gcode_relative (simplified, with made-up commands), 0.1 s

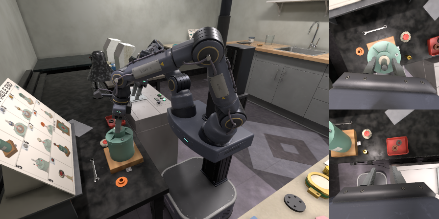R 335 -241 953, 38 0 -93, 0 -100 0, 48. L 499 -2 942, 19 -8 -98, -36 -93 0, 45. Base. Camera 609 622 1366, -41 -77 -49, -88 48 0

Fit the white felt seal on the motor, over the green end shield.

T2 G91 G1 X0.1 Y-0.1 Z11.0 A0.0 B0.0 C0.0 S45.3
